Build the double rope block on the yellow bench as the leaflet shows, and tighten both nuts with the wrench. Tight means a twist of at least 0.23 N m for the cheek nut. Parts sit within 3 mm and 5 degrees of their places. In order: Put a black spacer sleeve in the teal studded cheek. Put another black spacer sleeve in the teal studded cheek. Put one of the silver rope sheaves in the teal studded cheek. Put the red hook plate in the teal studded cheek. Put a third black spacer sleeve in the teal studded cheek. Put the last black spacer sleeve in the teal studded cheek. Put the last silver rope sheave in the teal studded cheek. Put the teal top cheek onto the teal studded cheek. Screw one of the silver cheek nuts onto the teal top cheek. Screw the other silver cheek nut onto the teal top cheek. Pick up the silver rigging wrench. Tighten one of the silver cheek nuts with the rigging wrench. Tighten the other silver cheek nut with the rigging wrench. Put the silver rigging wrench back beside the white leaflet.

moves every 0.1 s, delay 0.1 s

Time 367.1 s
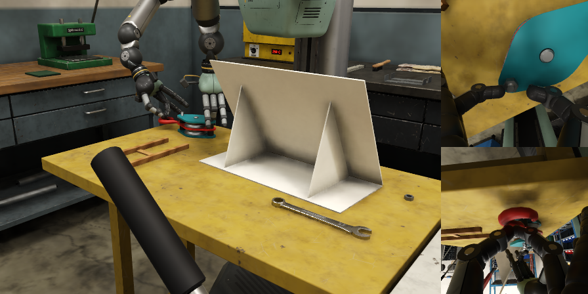C519 R454590597551573455567500575000t500492644i523589640m500503646r477588640e441491687 L494589573499600501482499598025t500524629i523403634m500481627r477398629e488467518

Rr500494503 Li500496496m500491506
Ri500497502r500495503 Li500496496m500490507
Ri500497501r500495502 Lm500489507
R501499499i500498501 Lm500488508
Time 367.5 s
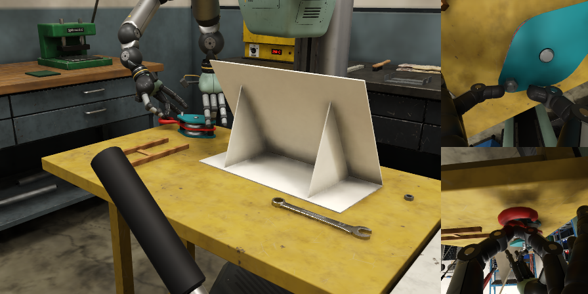C519 R454590597551573455567500575000t500492644i523586642m500503646r477581644e441491687 L494589573499600501482499598026t500524629i523402633m500481628r477397629e488467518

Lt500499500
R499496501501500501500i500497501r500498501 L502501498m500488508
R496491503502500502500 L502498497m500487508
R492484505503500504500 L501493498500499500500m500496503
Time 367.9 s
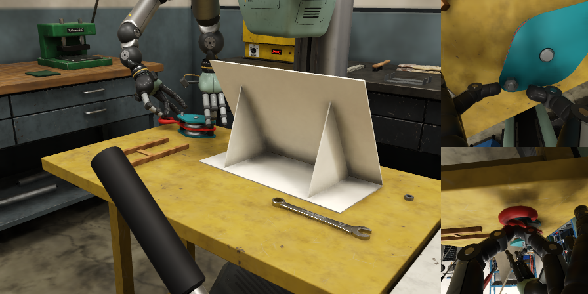C519 R453589597550574455567500575000t500492644i523582643m500503646r477578645e441491687 L494588573499600500482500598034t500524629i523402633m500473634r477397629e489466518

R488478508505500505500i500497501 L501486499500498499500m500506497
R484477510507500507500i500497501 L500484500500494499500m500508495e503487498
R483480511508500509500 L499485500500489500500m500507496
R483484510509500510500 L497487500500486500500
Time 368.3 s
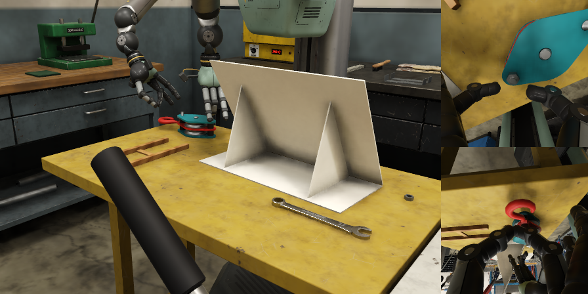C519 R446580601543582462567500574000t500492644i523578645m500503646r477577645e442485689 L493583573500600500475500597030t500524629i523402633m500476632r477397629e490462517

R484487509510500511500 L496490500500483500500
R483488508510500511500 L496492501500482500500
R484489509510501511500 L497493501500483500500
R484489509510501511500 L497493501500483500500
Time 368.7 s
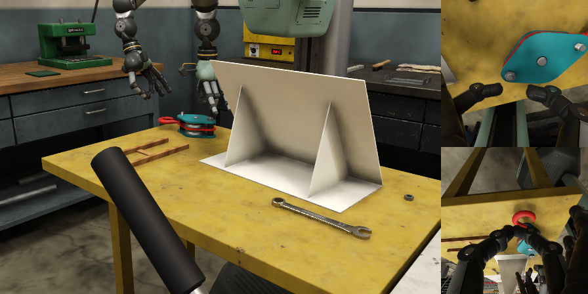C519 R438575606529592474567500574000t500492644i523578645m500503646r477577645e441479689 L491579573500600500452500588028t500524629i523402633m500478631r477397629e491460515

R484488509510500511500 L497494501500483500500
R484488509510500511500 L498495501500485500500
R484488508510501511500 L499496500500489500500
R485489507509501510500 L500497500500493500500
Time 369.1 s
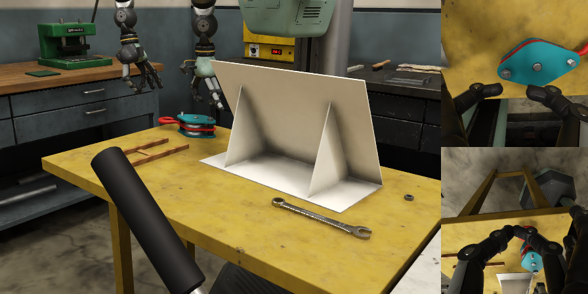C519 R430571611513598488568500573000t500492644i523578645m500503646r477577645e440475686 L489576574500600500432500574028t500524629i523402633m500478631r477397629e491460514

R488491506508500508500
R491493505507500506500e495490488
R494495504505500505500
R497497502503500503500
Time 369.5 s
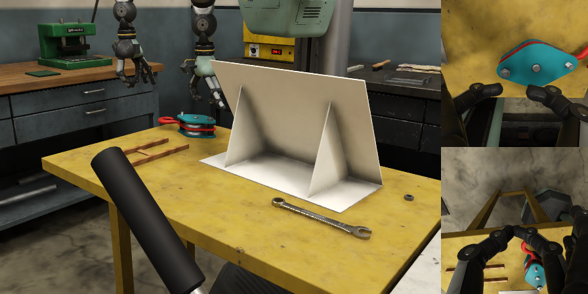C519 R424567614502600499568500573000t500492644i523578645m500503646r477577645e438471682 L489576574500600500429500571028t500524629i523402633m500478631r477397629e491461514

hold
hold
Re500504500 L501500499
L499499498500498500500
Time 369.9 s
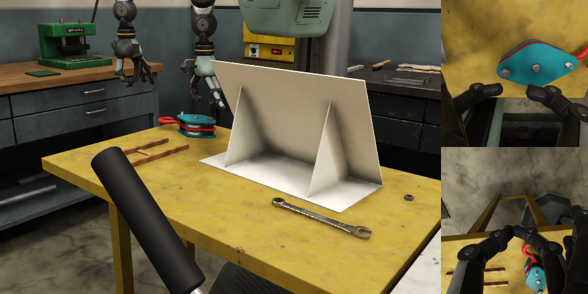C519 R423567614500600500568500573000t500492644i523578645m500503646r477577645e438470680 L489576574500600500430500571028t500524629i523402633m500478631r477397629e491460514

L497498496500496500500
L495498494500494501500
L494499493500492501500
L490498491500490500500
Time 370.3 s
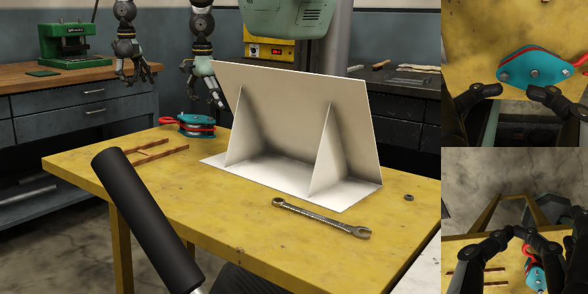C519 R423567614500600500568500573000t500492644i523578645m500503646r477577645e438471680 L487576572500600500425500566028t500524629i523402633m500478631r477397629e492461512

L487497490500488500500
L486497488500486500500
L485496487500485500500
L485496486500484501500
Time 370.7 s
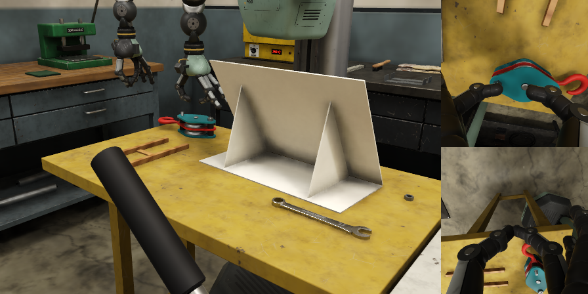C519 R423567614500600500568500573000t500492644i523578645m500503646r477577645e438471680 L481575567500600500413500550028t500524629i523402633m500478631r477397629e493461508

L483497486499484501500
L482497485499483500500
L482497484500483500500
L483497482500484501500
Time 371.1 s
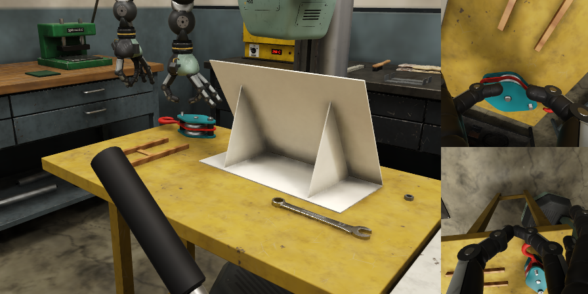C519 R423567614500600500568500573000t500492644i523578645m500503646r477577645e438471681 L472573561500600500404500526028t500524629i523402633m500478631r477397629e495462504

L482497480500484501500
L482497479500484500500
L481498478500484500500e504500493
L481498477500483501500
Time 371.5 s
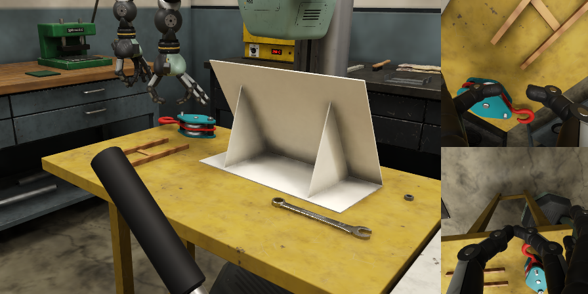C519 R423567614500600500568500573000t500492644i523578645m500503646r477577645e438471681 L464572553500600500400500502028t500524629i523402633m500478631r477397629e498462499

L481498476500483501500
L481499474500484500500
L479500472500484500500
L480500472500484500500
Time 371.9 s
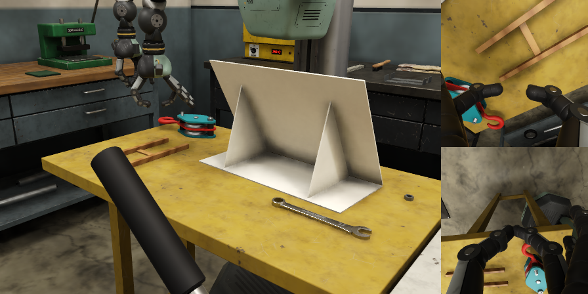C519 R423567614500600500568500573000t500492644i523578645m500503646r477577645e438471681 L454572542500600500403500476028t500524629i523402633m500478631r477397629e500463495

L481500472499483501500
L481500472499483501500
L482500472500484500500
L483500469500484500500
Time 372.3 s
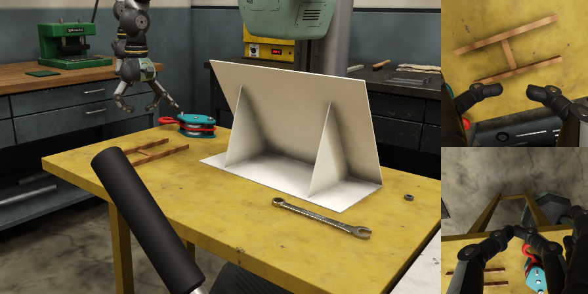C519 R423567614500600500568500573000t500492644i523578645m500503646r477577645e438471681 L445573530500600499412499452028t500524629i523402633m500478631r477397629e500466493

L486500466500484501500
L495501460500484501500e507503489
L506502455500486501500
L519501457500491501500
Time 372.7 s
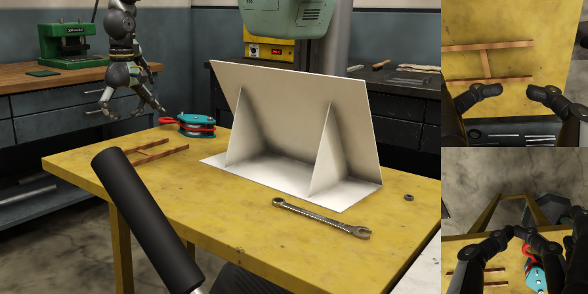C519 R423567614500600500568500573000t500492644i523578645m500503646r477577645e438471681 L440573513500600499426499432028t500524629i523402633m500478631r477397629e502468490

L529502460500495500500
R502498500 L534502463500497500500
L537503465
L536503467e531497477
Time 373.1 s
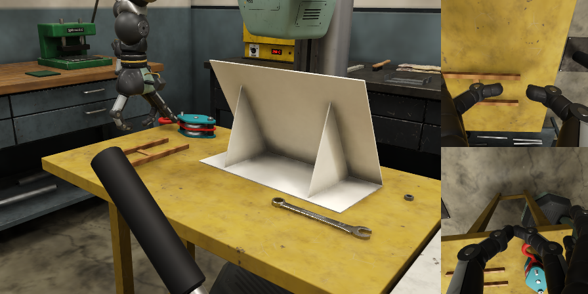C519 R423567614500600500568500573000t500492644i523578645m500503646r477577645e438470681 L453574496499600499432499427028t500524629i523402633m500478631r477397629e514468477

L536502466
L536502467
L537503467
L538504467e536509481
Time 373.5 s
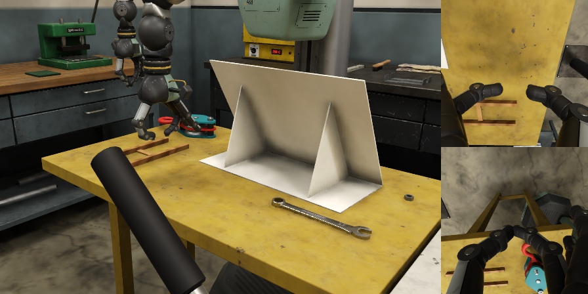C519 R423567614500600500568500573000t500492644i523578645m500503646r477577645e438471681 L468576481499600499432499427028t500524629i523402633m500478631r477397629e530467466

L536504467
L537505467
L537504468e537510488
L537502468
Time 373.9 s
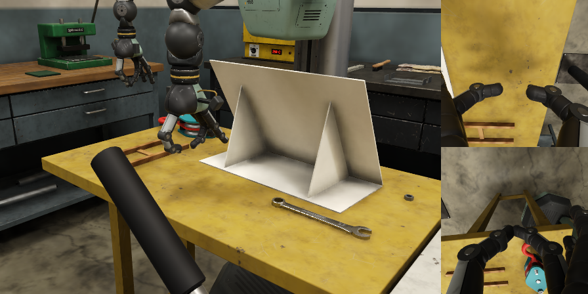C519 R423567614500600500568500573000t500492644i523578645m500503646r477577645e438471681 L484578466499600499432499427028t500524629i523402633m500478631r477397629e547470458

L537502468
L536503467
L536504467
L535504468e531511498
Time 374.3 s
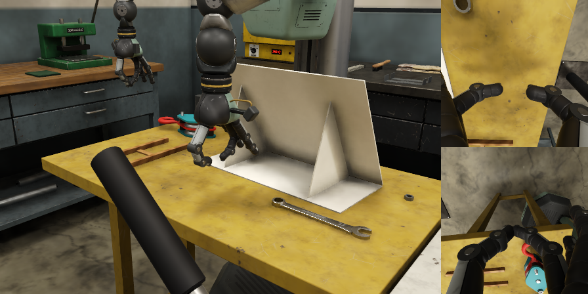C519 R423567614500600500568500573000t500492644i523578645m500503646r477577645e438471681 L500580451499600500431499427028t500524629i523402633m500478631r477397629e565473455

L535504467
L539503466
L539501467499499500500
L540502469499498500500
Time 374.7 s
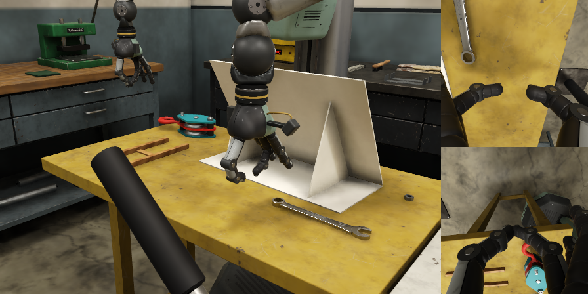C519 R423567614500600500568500573000t500492644i523578645m500503646r477577645e438471681 L516582436499600500432499427028t500524629i523402633m500478631r477397629e579477454

L541504470500498500500
L540505471500498500500
L538505472499497500500
L538503473499497500500
